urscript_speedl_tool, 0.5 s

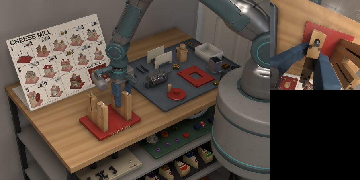R -55 1087 1406, 0 100 0, -79 0 -62, 19. Base. Camera 1165, 0 59 81, 100 -1 0

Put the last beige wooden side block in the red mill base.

speedl(in_tool([-0.001, 0.000, 0.003, 0.00, 0.00, 0.00]), a=5)
rq_move(227)
set_base([0.000, 0.000, 0.000])
